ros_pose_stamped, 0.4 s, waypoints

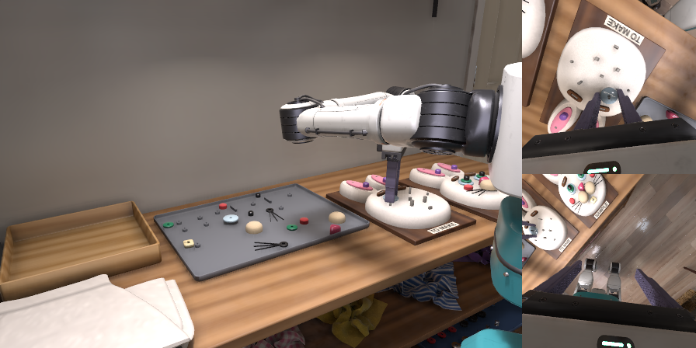R 371 -32 1091, 0 0 -100, 0 -100 0, 128. L 416 356 821, 1 0 -100, -100 -1 -1, 41. Base. Camera -638 216 1238, 84 43 -33, 45 -89 -3
right_pose: {position: {x: 0.3708, y: -0.0321, z: 1.0910}, orientation: {x: -1.000, y: 0.000, z: 0.000, w: 0.000}}
right_gripper: {position: 0.1280}
left_pose: {position: {x: 0.4158, y: 0.3562, z: 0.8211}, orientation: {x: -0.709, y: 0.705, z: -0.002, w: 0.002}}
left_gripper: {position: 0.0407}
base: {forward: 0.0000, left: 0.0000, turn_left: 0.000}

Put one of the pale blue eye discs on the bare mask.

right_pose: {position: {x: 0.3707, y: -0.0321, z: 1.0909}, orientation: {x: -1.000, y: 0.000, z: 0.000, w: 0.000}}
left_pose: {position: {x: 0.4158, y: 0.3562, z: 0.8201}, orientation: {x: -0.709, y: 0.705, z: -0.002, w: 0.002}}
left_gripper: {position: 0.0557}
